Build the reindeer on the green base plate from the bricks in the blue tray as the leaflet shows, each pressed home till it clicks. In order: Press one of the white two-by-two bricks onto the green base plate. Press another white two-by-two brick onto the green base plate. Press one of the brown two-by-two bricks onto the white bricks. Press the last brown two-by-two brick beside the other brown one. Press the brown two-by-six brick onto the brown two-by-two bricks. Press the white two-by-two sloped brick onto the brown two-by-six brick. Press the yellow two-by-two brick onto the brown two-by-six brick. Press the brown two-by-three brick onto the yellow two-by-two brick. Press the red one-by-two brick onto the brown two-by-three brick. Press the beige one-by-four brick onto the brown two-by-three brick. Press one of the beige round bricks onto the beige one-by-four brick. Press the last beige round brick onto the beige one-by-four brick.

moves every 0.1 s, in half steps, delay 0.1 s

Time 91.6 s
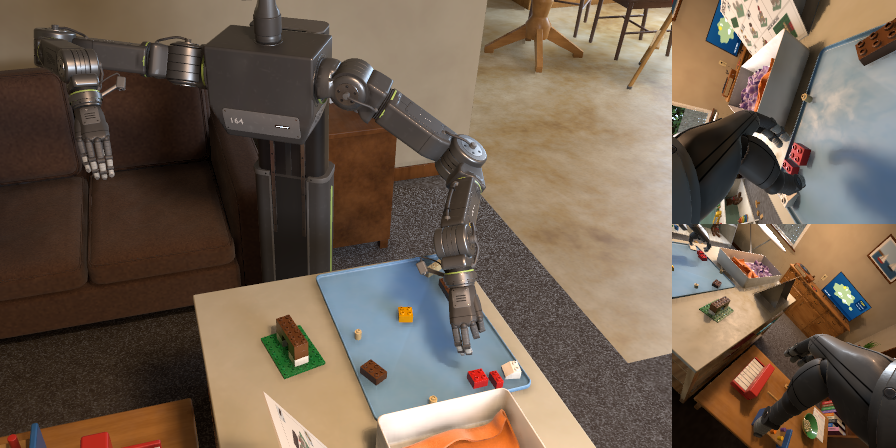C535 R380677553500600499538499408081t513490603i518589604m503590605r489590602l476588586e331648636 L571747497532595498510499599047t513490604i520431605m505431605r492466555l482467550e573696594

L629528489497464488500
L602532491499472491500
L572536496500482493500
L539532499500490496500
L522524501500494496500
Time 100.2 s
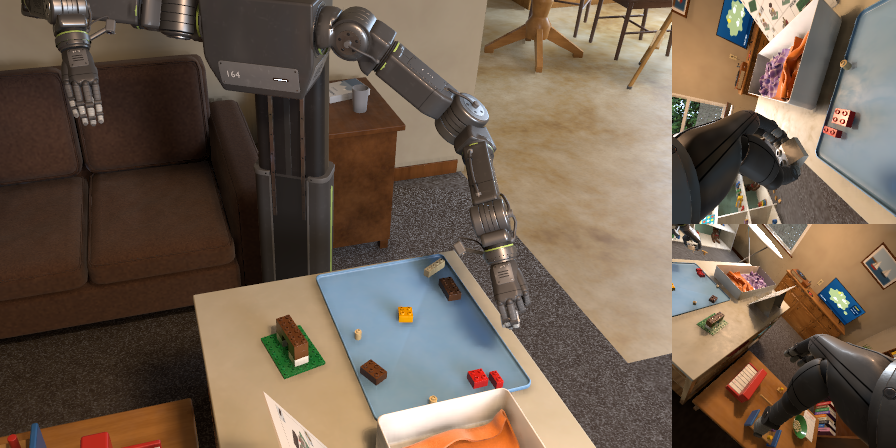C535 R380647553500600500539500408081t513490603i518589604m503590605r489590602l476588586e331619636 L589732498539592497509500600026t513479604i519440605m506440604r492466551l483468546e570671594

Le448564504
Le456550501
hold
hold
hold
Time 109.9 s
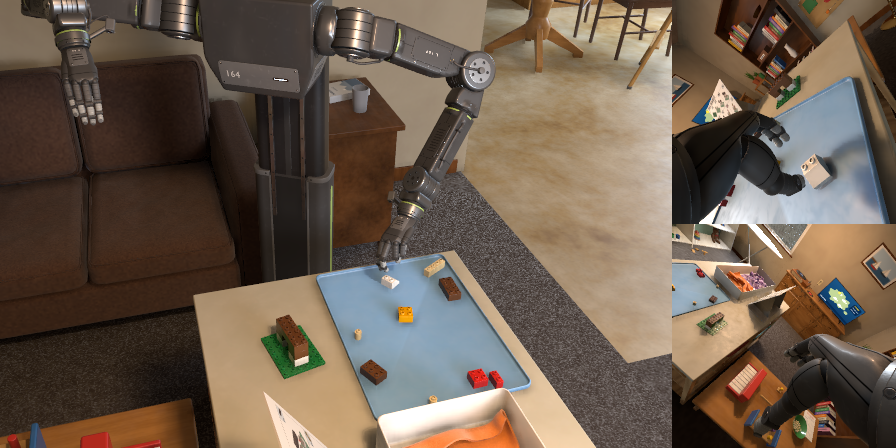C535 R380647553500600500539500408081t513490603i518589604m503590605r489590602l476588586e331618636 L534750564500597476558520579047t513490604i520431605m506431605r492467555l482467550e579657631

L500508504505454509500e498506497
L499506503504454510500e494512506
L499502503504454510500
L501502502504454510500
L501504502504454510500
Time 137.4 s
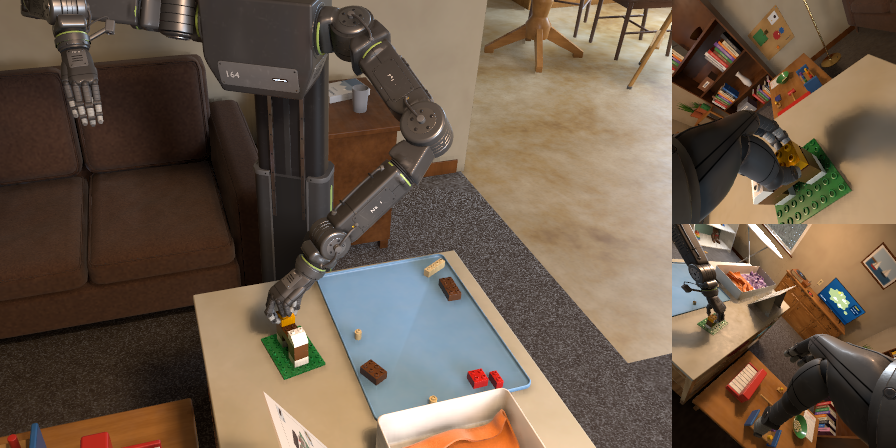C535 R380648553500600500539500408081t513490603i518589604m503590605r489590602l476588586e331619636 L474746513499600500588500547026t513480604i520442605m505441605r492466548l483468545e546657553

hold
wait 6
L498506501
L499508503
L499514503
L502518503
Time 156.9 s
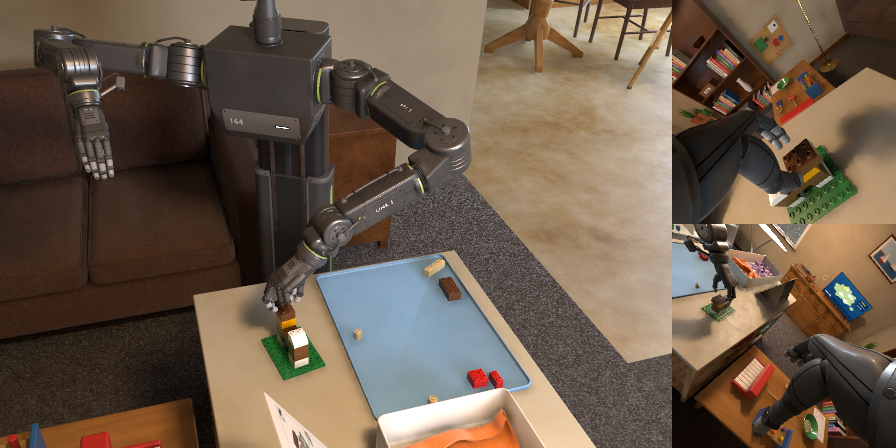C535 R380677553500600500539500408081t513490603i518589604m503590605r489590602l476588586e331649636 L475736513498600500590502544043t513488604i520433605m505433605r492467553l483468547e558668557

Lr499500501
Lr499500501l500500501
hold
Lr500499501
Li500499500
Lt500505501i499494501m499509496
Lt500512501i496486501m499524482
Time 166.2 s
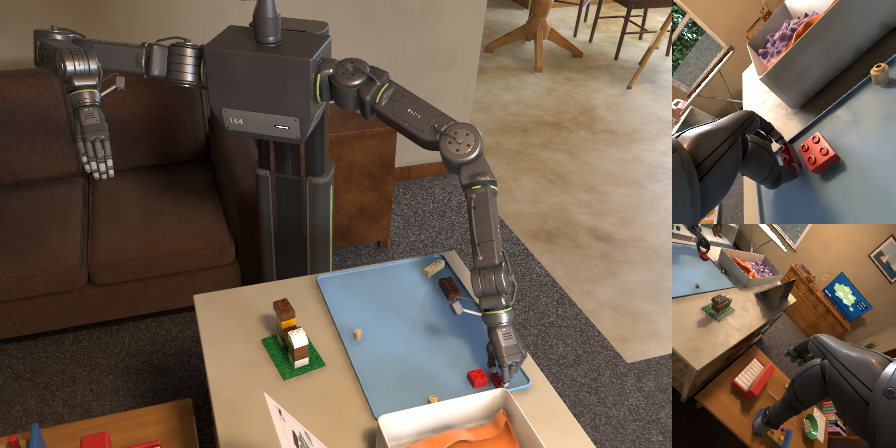C535 R380678553500600499539499408081t513490603i518589604m503590605r489590602l476588586e331649636 L584762486500600499467501594013t513477603i513438605m505463555r492466549l483468545e568676569

L477442509503510501500
L452428518500518500500
L419430528500530500500
L394440534500538500500
L378454537501544502500
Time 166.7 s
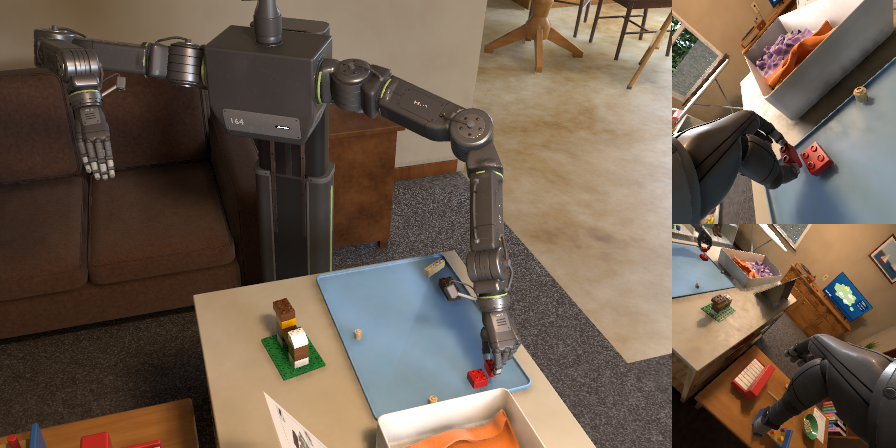C535 R380678553500600500539500408081t513490603i518589604m503590605r489590602l476588586e331649636 L578752488500600500475500597013t513477603i514438606m505463555r492466549l483468545e573669574

L370464537501548502500
L368470536499550503500
L366470538499550503500
L367470539499548503500
L368472541501548502500
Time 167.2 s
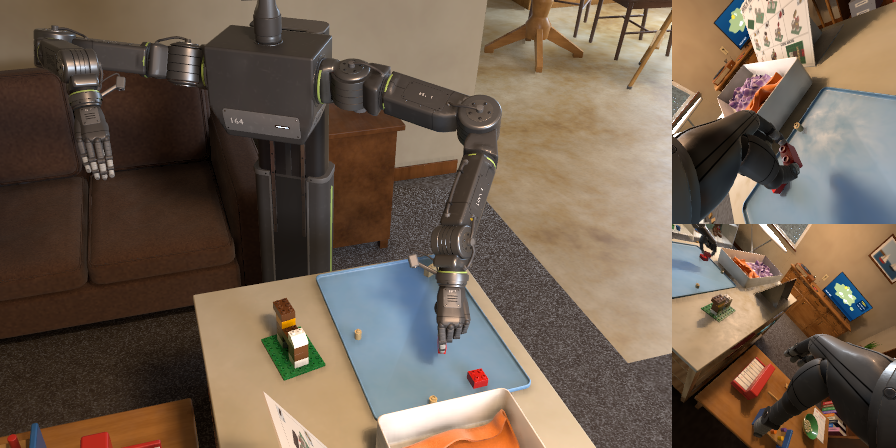C535 R380678553500600500539500408081t513490603i518589604m503590605r489590602l476588586e331649636 L552743495500600500507500600013t513477603i514438606m505463555r492466549l483468545e577665580

L371474542501548502500
L373476542501550502500
L377476540499550503500e492492479
L377474540499550503500
L379474539499548503500
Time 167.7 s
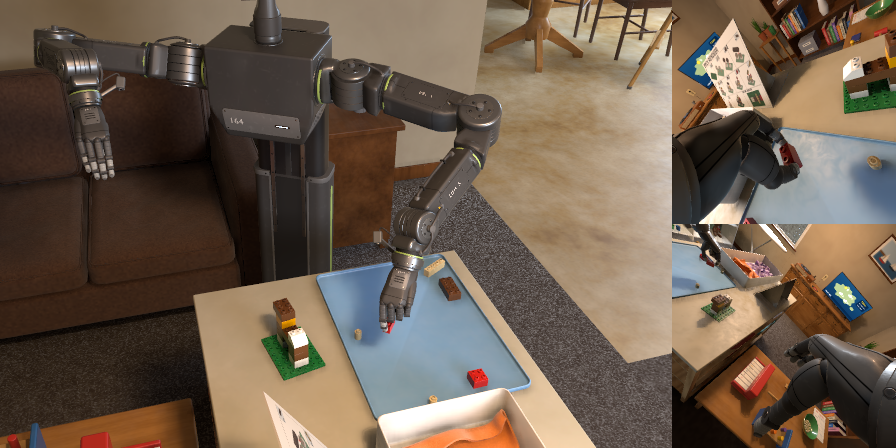C535 R380678553500600500539500408081t513490603i518589604m503590605r489590602l476588586e331649636 L526738503500600500540500591013t513477603i514438606m505463555r492466549l483468545e577665579

L377474540501548502500
L377474540501548502500
L374472539501550502500
L372478541501548502500
L371486539499546503500
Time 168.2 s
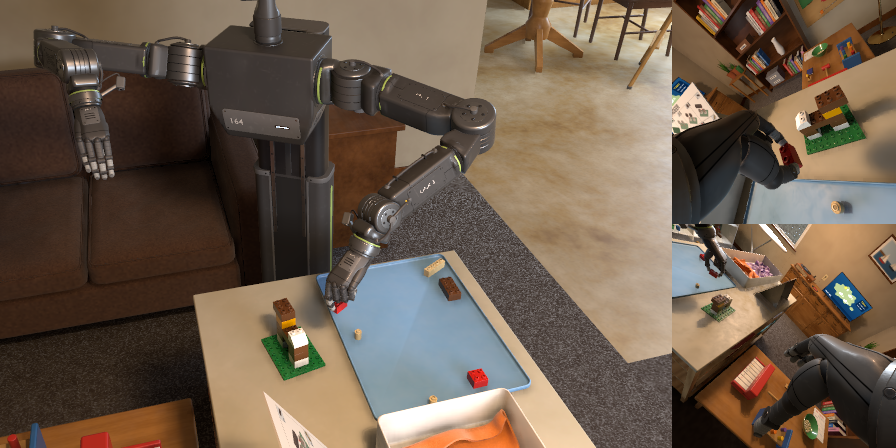C535 R380678553500600500539500408081t513490603i518589604m503590605r489590602l476588586e331649636 L501732511499600500569500572013t513477603i514438606m505463555r492466549l483468545e572664572

L376498538499542503500
L385508535499538503500e440504436
L412520525500528500500
L440528518500518500500
L469526510500510500500
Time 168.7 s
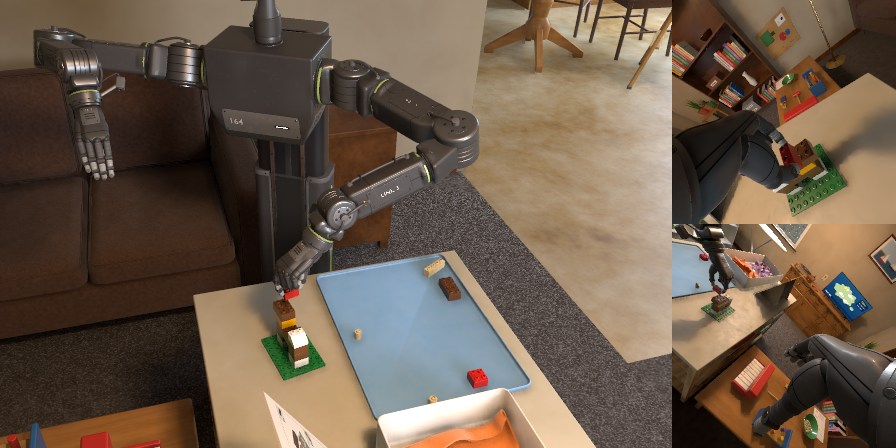C535 R380678553500600500539500408081t513490603i518589604m503590605r489590602l476588586e331649636 L476731518499600500587501549013t513477603i514438606m505463555r492466549l483468545e562665559

L484520508
hold
hold
hold
hold
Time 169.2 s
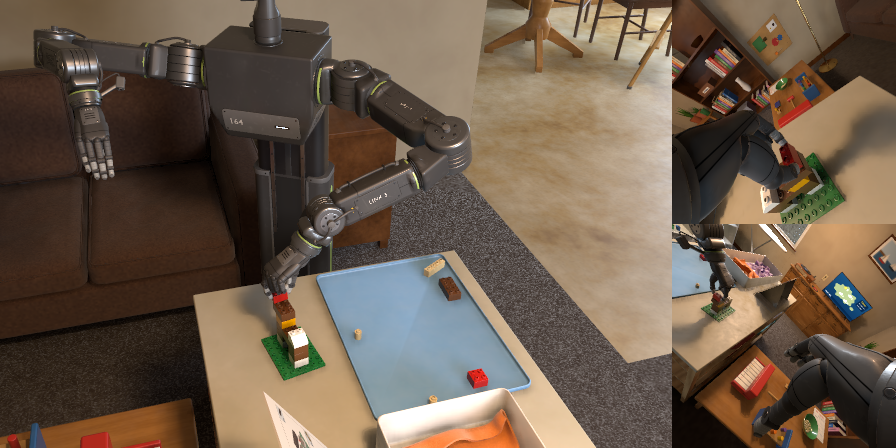C535 R380678553500600500539500408081t513490603i518589604m503590605r489590602l476588586e331649636 L472735519499600501589501545013t513477603i514438606m505463555r492466549l483468545e558667556

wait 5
L501502502
hold
hold
L507506503499496503500
L509512504498494504500
L508514502
L504514502
L500510500500498500500
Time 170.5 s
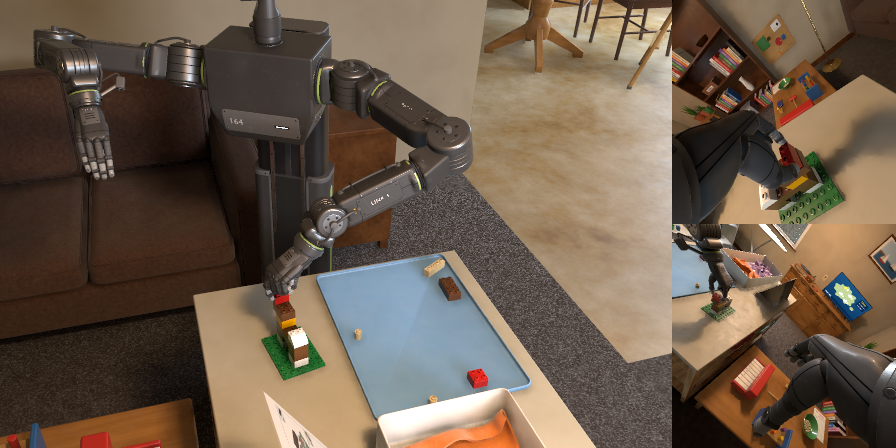C535 R380678553500600499539499408081t513490603i518589604m503590605r489590602l476588586e331649636 L473736519497600500588503547013t513476603i514438606m505463555r492466549l483468545e559668557

L500510500
hold
L501506497
hold
L500506496
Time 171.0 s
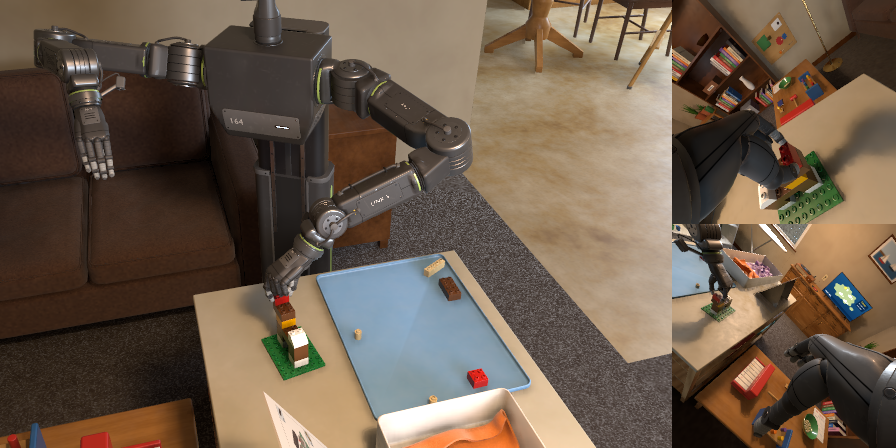C535 R380678553500600499539499408081t513490603i518589604m503590605r489590602l476588586e331649636 L473737519497600500588503548013t513476603i514438606m505463555r492466549l483468545e559668557

L498506497
L498506497
hold
hold
hold
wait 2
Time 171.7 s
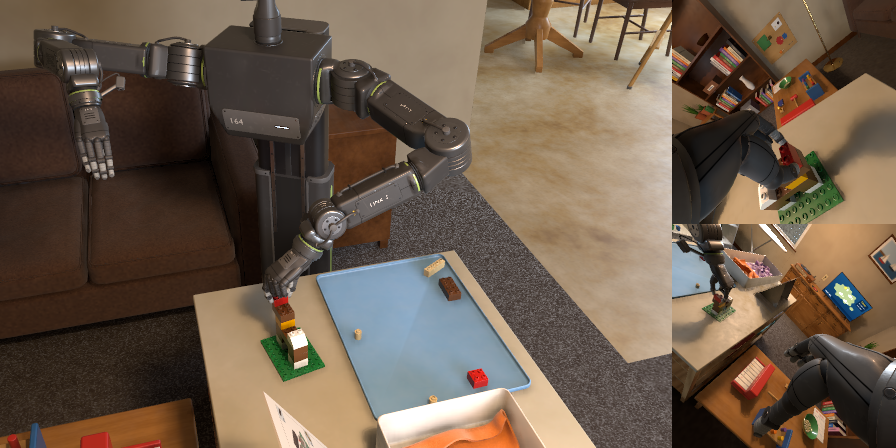C535 R380678553500600499539499408081t513490603i518589604m503590605r489590602l476588586e331649636 L472737518497600500588503548013t513476603i514438606m505463555r492466549l483468545e558668557

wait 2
L500506500
L499506498
hold
L499504498
L499504498
L499504498
L498504497
hold
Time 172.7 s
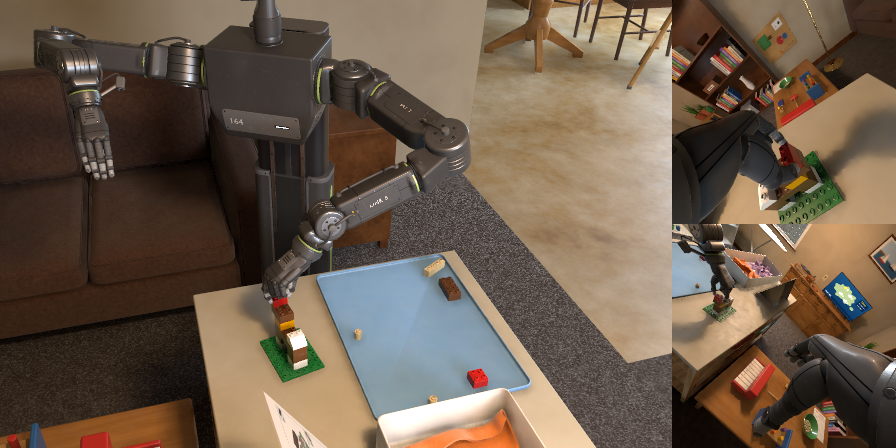C535 R380678553500600500539500408081t513490603i518589604m503590605r489590602l476588586e331649636 L472737517497600500588503548013t513476603i514438606m505463555r492466549l483468545e558668556

hold
hold
L500506500
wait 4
L500504500
hold
L499504498
L501504497
L501504497
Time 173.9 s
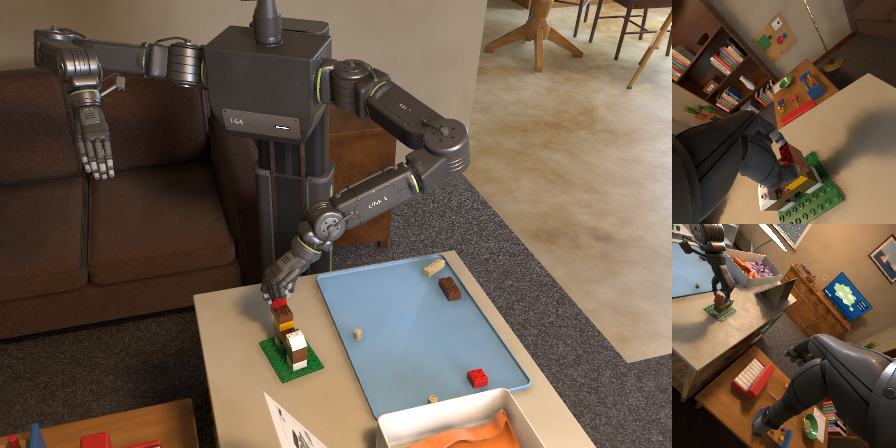C535 R380678553500600500539500408081t513490603i518589604m503590605r489590602l476588586e331649636 L472737517497600500588503548013t513476603i514438606m505463555r492466549l483468545e557668556

L501504497
L499504498
L499504498
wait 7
L500504500
L499502498
hold
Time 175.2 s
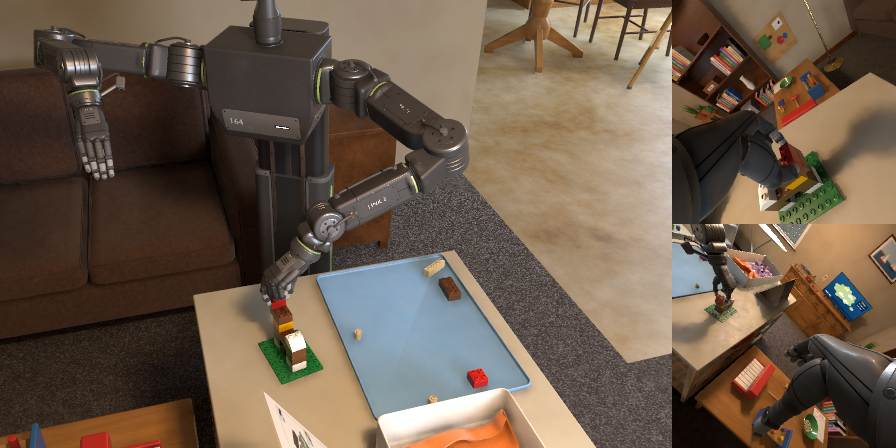C535 R380678553500600500539500408081t513490603i518589604m503590605r489590602l476588586e331649636 L471737516497600500588503548013t513476603i514438606m505463555r492466549l483468545e557668556

L498504497
hold
L499504498
L499504498
hold
L499504498
hold
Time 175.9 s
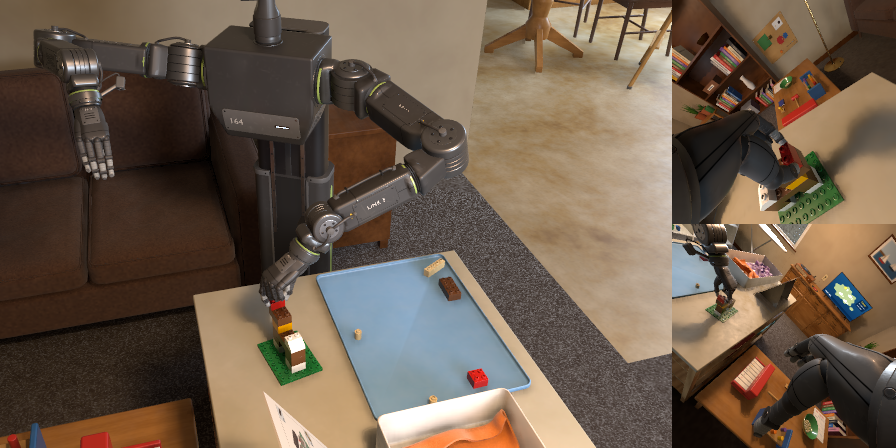C535 R380678553500600499539499408081t513490603i518589604m503590605r489590602l476588586e331649636 L471737515497600500588502548013t513476603i514438606m505463555r492466549l483468545e556668555

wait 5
L500502500
L499502498
hold
L498502497
hold
L499502498
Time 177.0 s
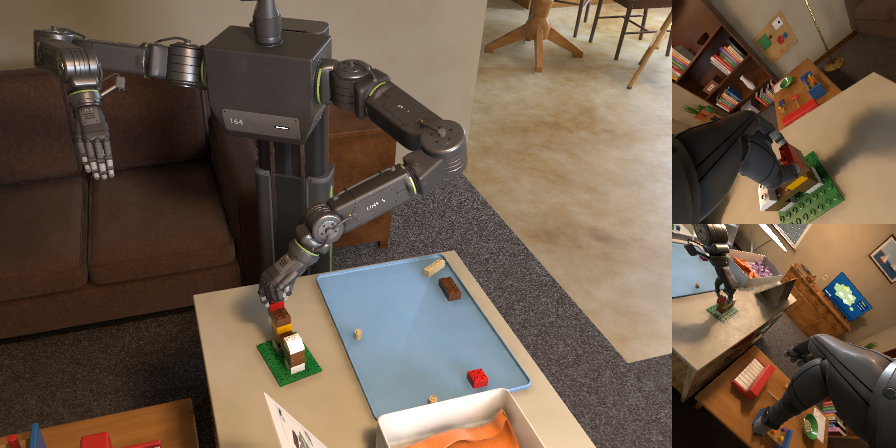C535 R380678553500600500539500408081t513490603i518589604m503590605r489590602l476588586e331649636 L470737514497600500588502548013t513476603i514438606m505463555r492466549l483468545e556668555

L499502498
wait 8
L500502500
hold
L499502498
L499500498
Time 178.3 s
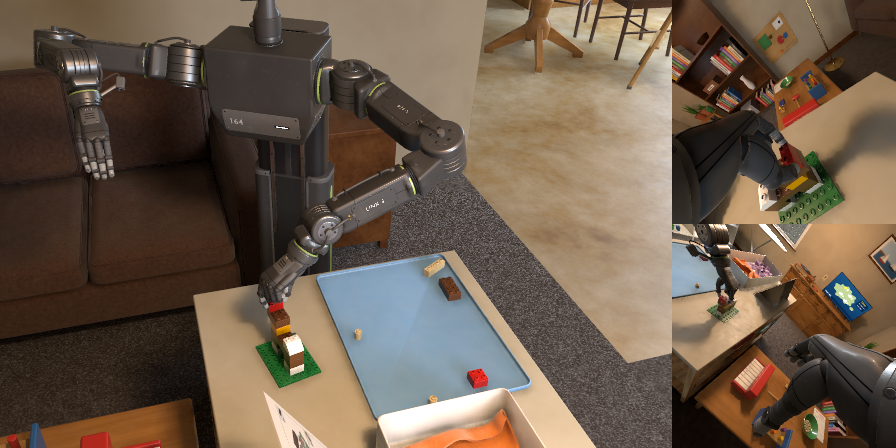C535 R380678553500600500539500408081t513490603i518589604m503590605r489590602l476588586e331649636 L470737513497600500588502548013t513476603i514438606m505463555r492466549l483468545e555668554

L499500498
L499500498
L499502498
L499502498
hold
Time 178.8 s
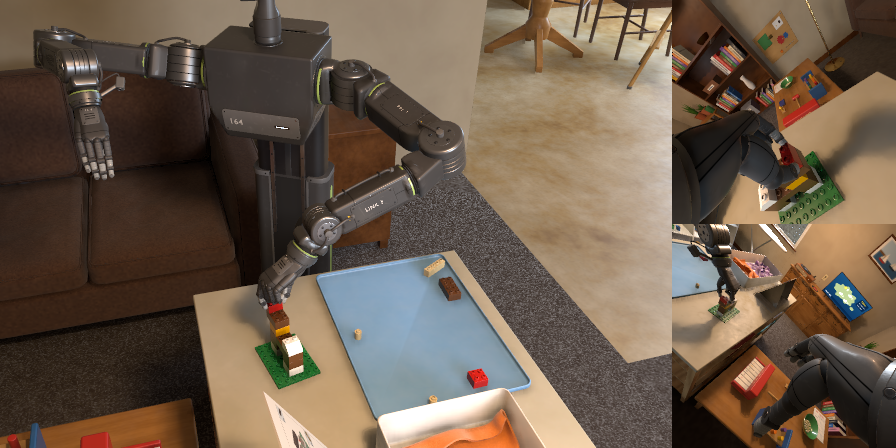C535 R380678553500600500539500408081t513490603i518589604m503590605r489590602l476588586e331649636 L470737513497600500588502548013t513476603i514438606m505463555r492466549l483468545e555668554

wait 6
L500500500
L499500498
hold
L499500498
L499500498
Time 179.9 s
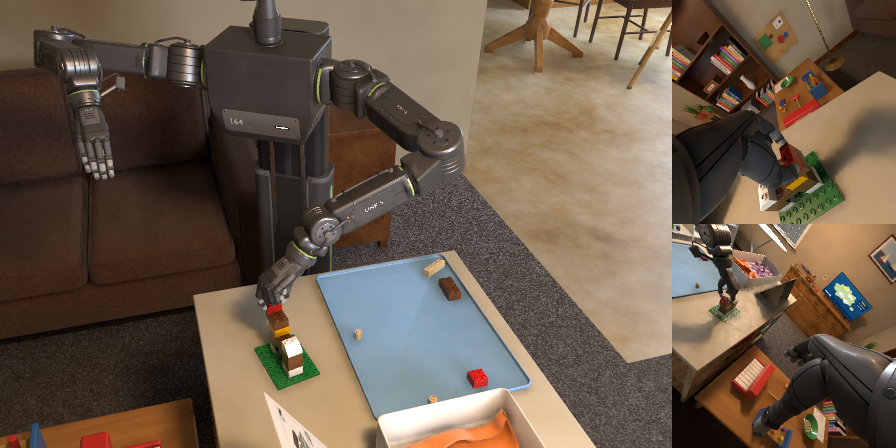C535 R380678553500600500539500408081t513490603i518589604m503590605r489590602l476588586e331649636 L469737512497600500588502548013t513476603i514438606m505463555r492466549l483468545e554668554

L499502498
hold
L500502500
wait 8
L500500500
L499500498
hold
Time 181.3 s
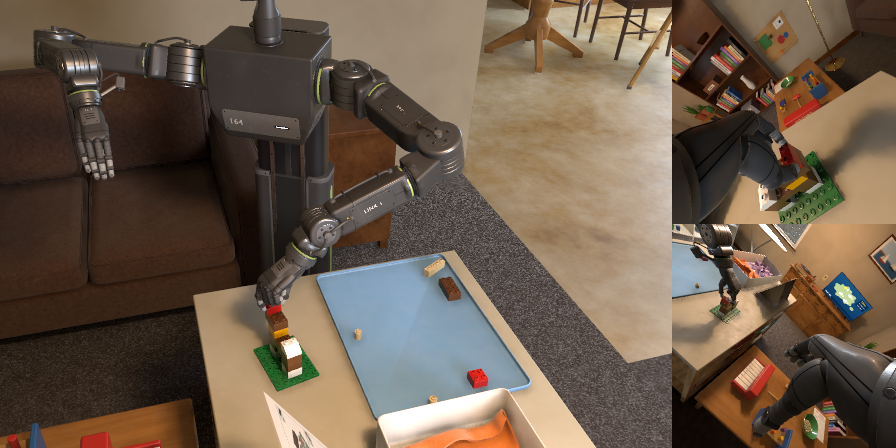C535 R380678553500600500539500408081t513490603i518589604m503590605r489590602l476588586e331649636 L469737511497600500588502548013t513476603i514438606m505463555r492466549l483468545e554668553

L499502498
L499502498
hold
L500500500
L500500500
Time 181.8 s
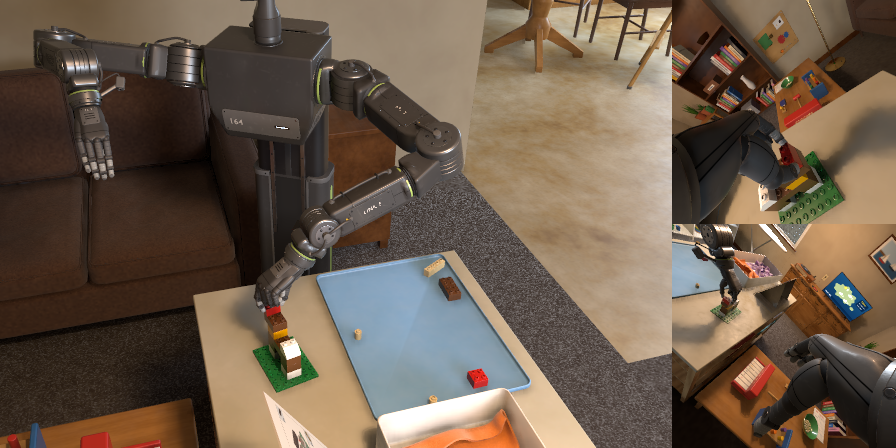C535 R380678553500600500539500408081t513490603i518589604m503590605r489590602l476588586e331649636 L469737510497600500588502548013t513476603i514438606m505463555r492466549l483468545e553669553

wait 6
L501500502
L500500500
L499498498
hold
L499500498
hold
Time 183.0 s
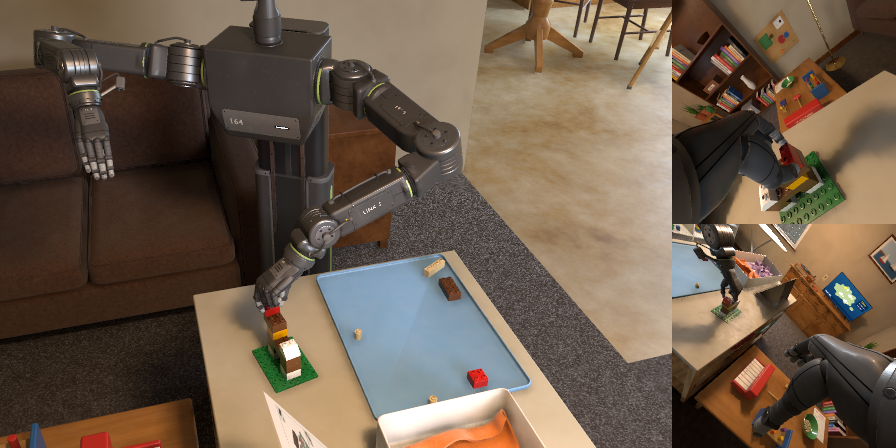C535 R380678553500600500539500408081t513490603i518589604m503590605r489590602l476588586e331649636 L469736510497600500588502548013t513476603i514438606m505463555r492466549l483468545e553668553

L499502498
hold
hold
hold
hold
hold
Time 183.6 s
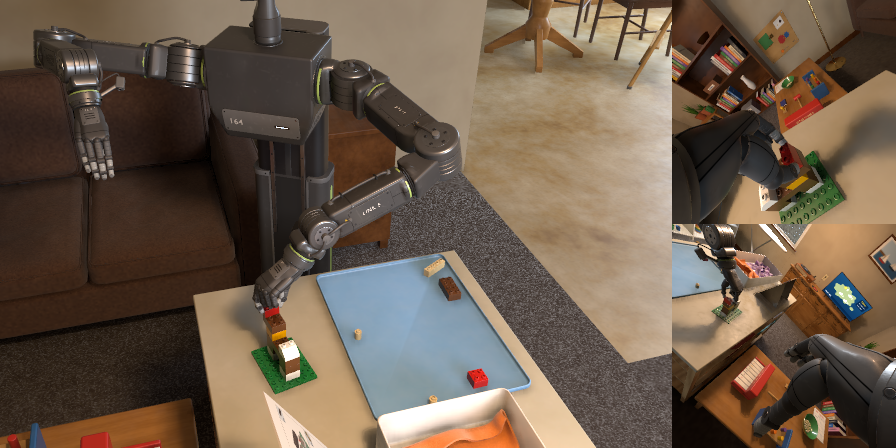C535 R380678553500600500539500408081t513490603i518589604m503590605r489590602l476588586e331649636 L468736509497600500588502548013t513476603i514438606m505463555r492466549l483468545e553668552

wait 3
L501506502
L500512500
L500516500
L501518502
L501520502
L503520501
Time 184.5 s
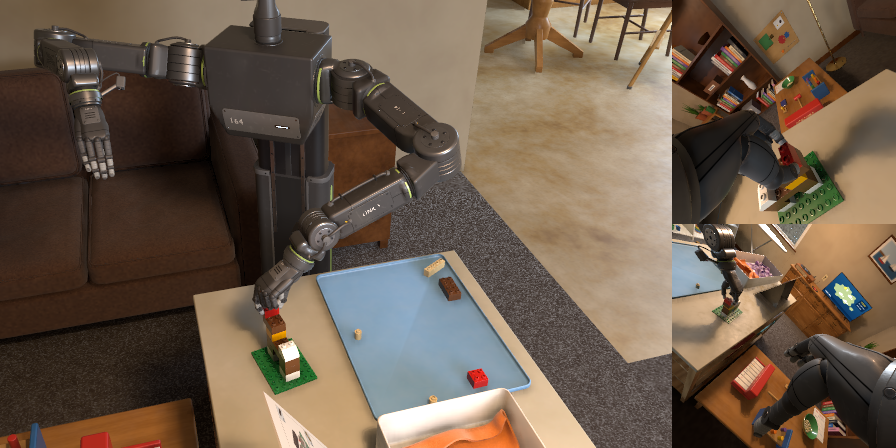C535 R380677553500600499539499408081t513490603i518589604m503590605r489590602l476588586e331649636 L468737509497600499588503548013t513477603i514438606m505463555r492466549l483468545e552669552

L502520499i501517496
Li501516497
L501512502
L501506502
hold
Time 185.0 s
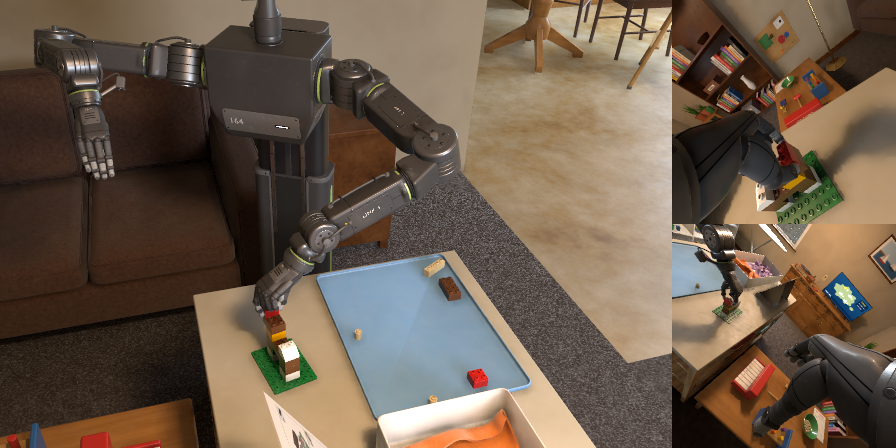C535 R380678553500600499539499408081t513490603i518589604m503590605r489590602l476588586e331649636 L468738509497600499588503548013t513476603i513438606m505463555r492466549l483468545e552670552

hold
L501506502
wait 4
L501502502
L501498502
L501494502
L502492503
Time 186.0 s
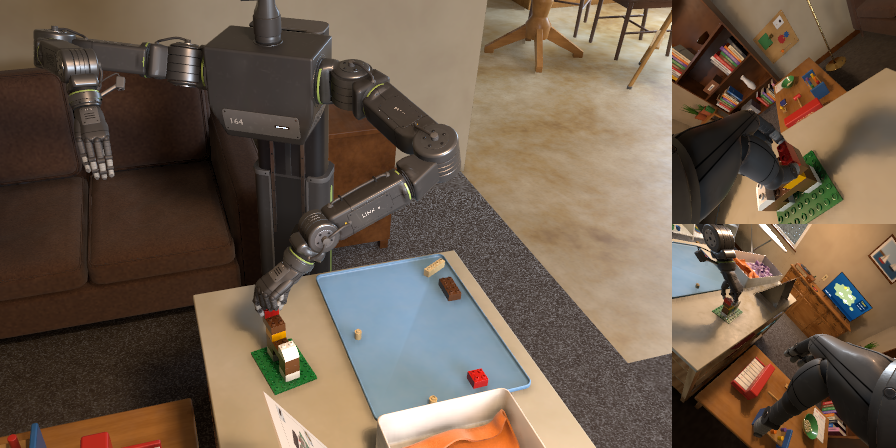C535 R380678553500600500539500408081t513490603i518589604m503590605r489590602l476588586e331649636 L468738509497600500588503548013t513476603i513438606m505463555r492466549l483468545e552669552

L502490503
L500490504
hold
L499496503
hold
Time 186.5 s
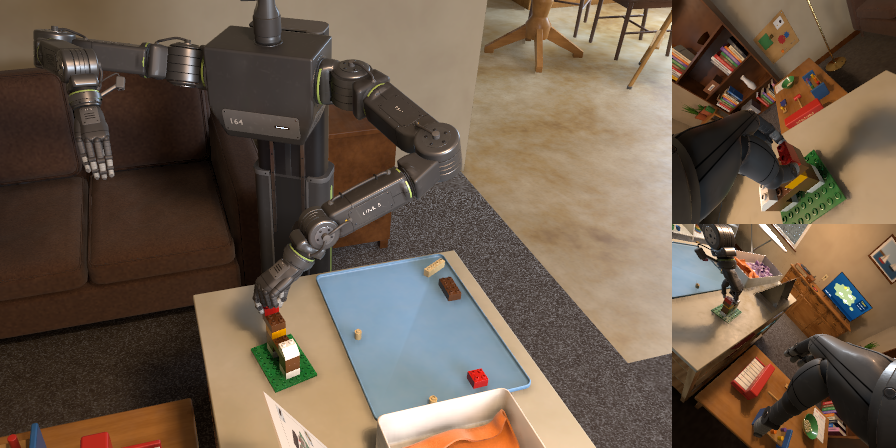C535 R380678553500600499539500408081t513490603i518589604m503590605r489590602l476588586e331649636 L468736509497600500588503548013t513476603i513437606m505463555r492466549l483468545e553669552

L501500502
hold
hold
L504502514
L507504524e511492507
L509506534
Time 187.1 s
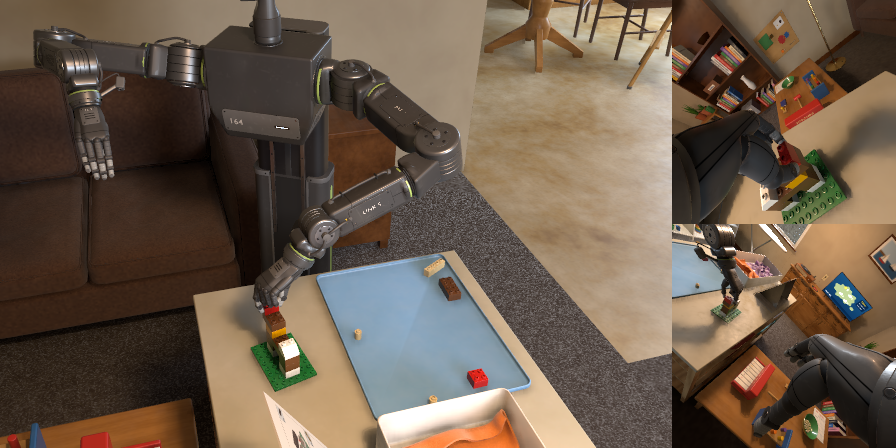C535 R380678553500600500539500408081t513490603i518589604m503590605r489590602l476588586e331649636 L468736510497600500588502548013t513476603i513437606m505463555r492466549l483468545e553669553

L510506536
L508506540
L508506540
L507506538
L507506538
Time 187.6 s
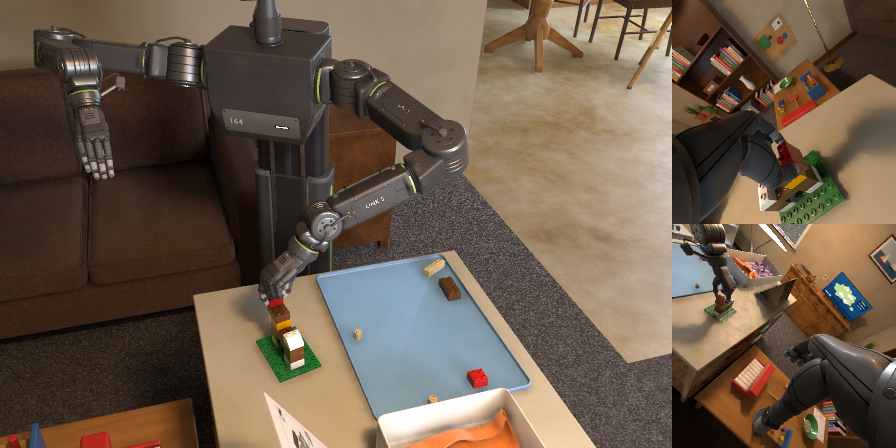C535 R380678553500600500539500408081t513490603i518589604m503590605r489590602l476588586e331649636 L470737517497600500588503548013t513476603i513437606m505463555r492466549l483468545e556668555

L506506534
L506508529
L505510520
L503510512
L501508506
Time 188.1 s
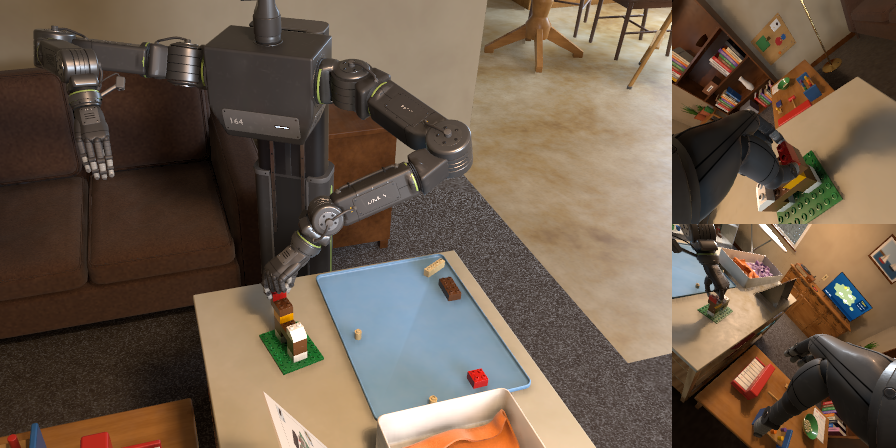C535 R380678553500600500539500408081t513490603i518589604m503590605r489590602l476588586e331649636 L471738523497600499588503548013t513476603i513437606m505463555r492466549l483468545e559670558

L500508504
L502508503
hold
hold
L502508503502500499500
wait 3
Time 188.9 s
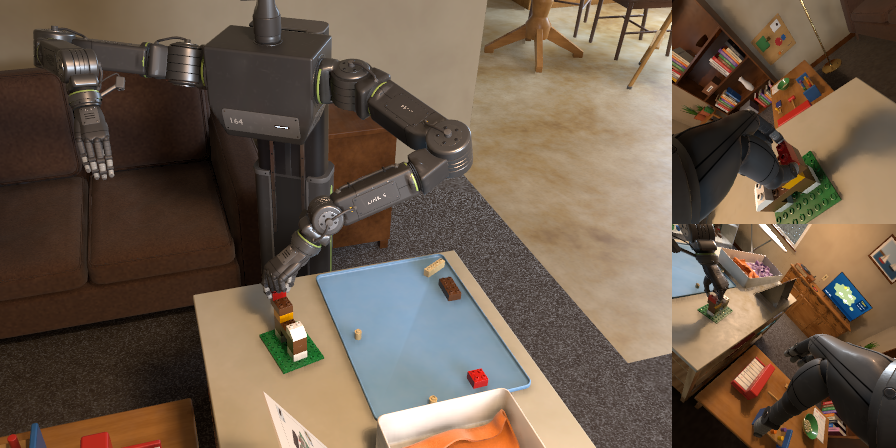C535 R380678553500600500539500408081t513490603i518589604m503590605r489590602l476588586e331649636 L471738523497600500588503548013t513475603i513437606m505463555r492466549l483468545e559670558

Lt501488496i501513498l499500500
L502506503t500496499i500504500l499500500
L502504503t500501500i500499500l501500500
L502500503500500500500t500502500l501500500
L501482502i501499500
L504458502t501502500i501498500
L522436505499498498500t500507501i500495500m500500501r500500501l500500501
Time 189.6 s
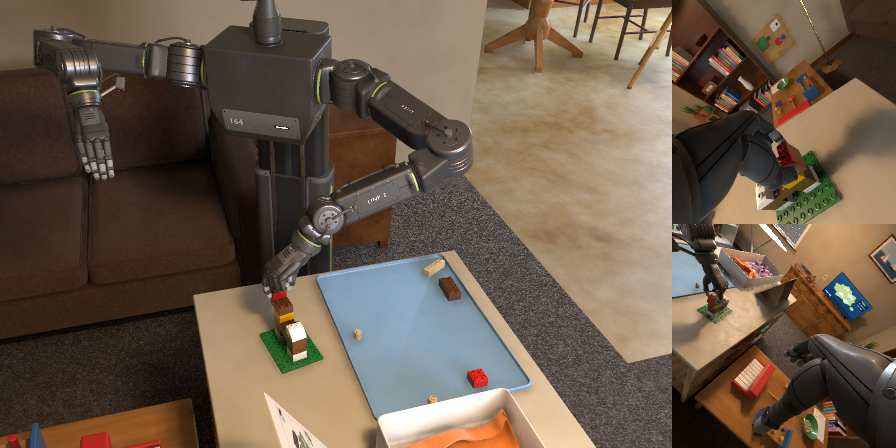C535 R380678553500600500539500408081t513490603i518589604m503590605r489590602l476588586e331649636 L471737523497600500588503548016t513478603i513434606m505463555r492466549l483468545e560670558

L547428511t500513501i500492499m500500504r500500503
L585442516496494498500t500518501i500489499m500500505l500499503
L616468521495492496500t500519501i500487499m500500505
L635496525494490494500i500492500m500500504r500500502l500500502
L641514527494490494500t500508500
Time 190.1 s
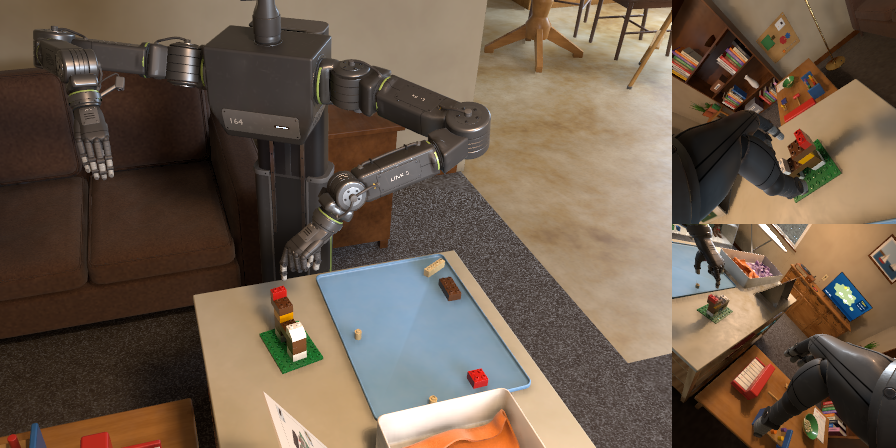C535 R380678553500600500539500408081t513490603i518589604m503590605r489590602l476588586e331649636 L485725526499600497586503551045t513499605i513419605m505463560r492466552l482467548e570664568

L637526529494492494500r500500502l500500501
L635536530494492494500r500500502
L632542536496490493500
L631546542496490493500l500500501e529488613
L625546555496490493500e523488615
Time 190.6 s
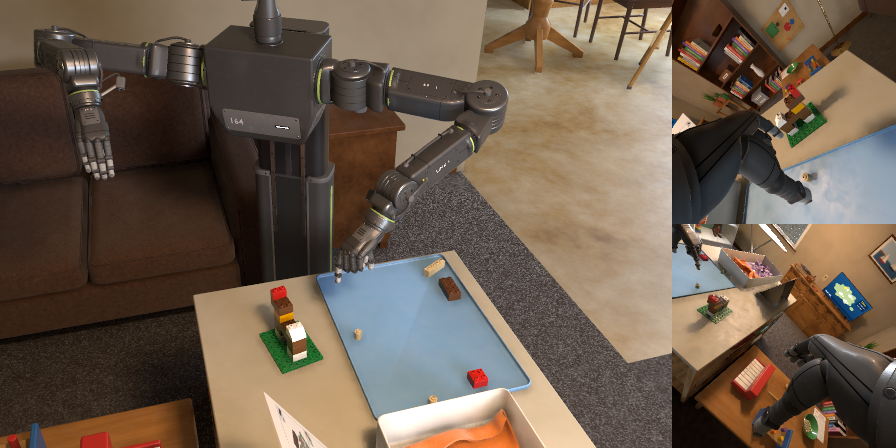C535 R380678553500600500539500408081t513490603i518589604m503590605r489590602l476588586e331649636 L514731531503600493582502557051t513504605i513418606m505463562r492467555l482468549e582662592

L619544568494490494500e517488616
L609540586494490494500e510480623
L601538600495488491500e502472626
L596536610495488491500e492468625
L590536613496490493500e485462617
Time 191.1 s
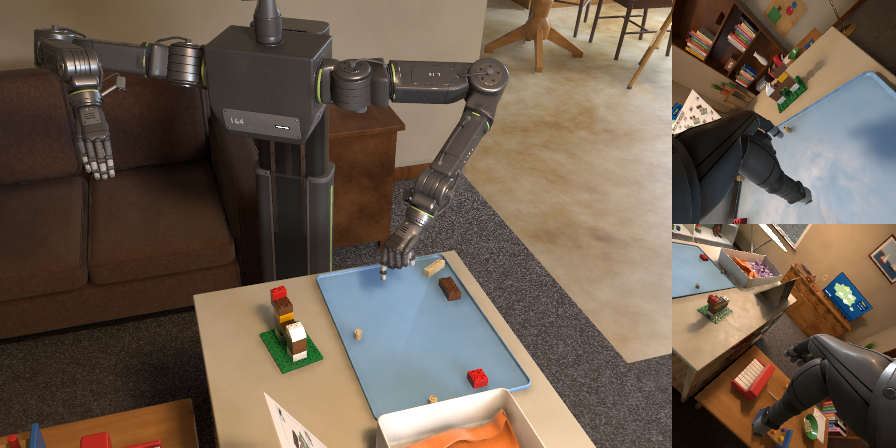C535 R380678553500600500539500408081t513490603i518589604m503590605r489590602l476588586e331649636 L538739547507599489578501563051t513504605i513418606m505463562r492467555l482468550e586659616

L588538613496490493500e478466610
L587540608496492493500e471486609
L583542604496492493500e461516620
L576544597497494495500
L554550577e463540588
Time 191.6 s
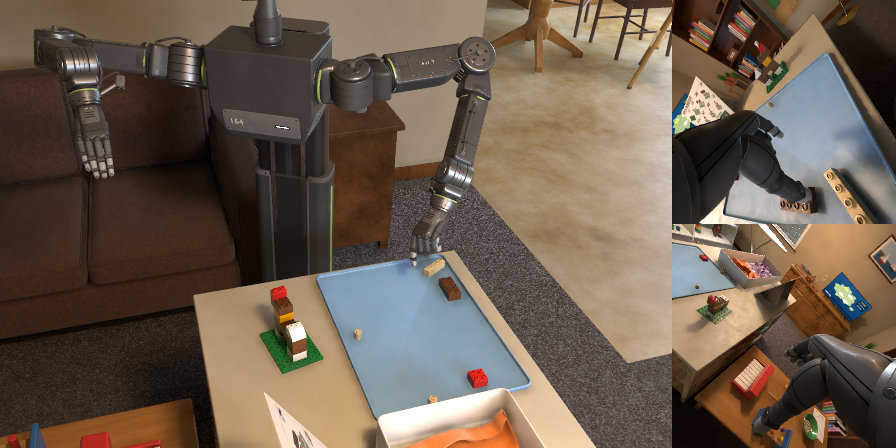C535 R380677553500600500539500408081t513490603i518589604m503590605r489590602l476588586e331649636 L556746569513598486573500568051t513504605i513418606m505463562r492467555l482468550e581654641

L537548553499498498500e477528547
L520540530e492514517
L512530516
hold
hold
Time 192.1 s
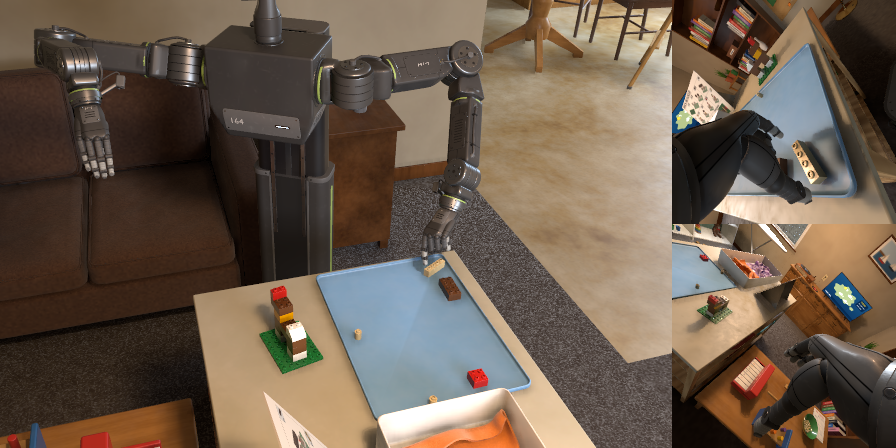C535 R380677553500600500539500408081t513490603i518589604m503590605r489590602l476588586e331649636 L563753578514598486572500569051t513504605i513418606m505463562r492467555l482468550e576661653

hold
hold
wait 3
L501510502
L500512500
L500512500
